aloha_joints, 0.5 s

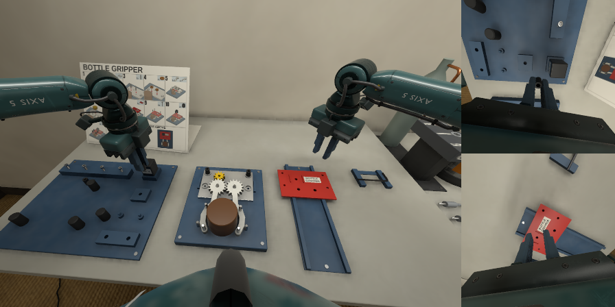R joints 95 49 -92 92 -87 92 -82, 501 -261 938, 0 0 -100, -82 -58 0, 22. L joints 109 50 -112 103 -80 81 -54, 460 244 928, 0 1 -100, 97 -24 0, 12. Torso joints 345. Base. Head 0 42. Camera 113 0 1279, 74 0 -67, 0 -100 0
[1.898, 0.881, -1.947, 1.804, -1.403, 1.413, -0.938, 0.11, 1.651, 0.853, -1.604, 1.599, -1.517, 1.600, -1.439, 0.20, 0.345, 0.000, 0.000, 0.000, 0.001, 0.733]

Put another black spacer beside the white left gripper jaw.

[1.821, 0.527, -1.888, 1.766, -1.392, 1.350, -0.705, 0.00, 1.652, 0.853, -1.603, 1.600, -1.516, 1.601, -1.438, 0.20, 0.344, 0.000, 0.000, 0.000, -0.002, 0.733]
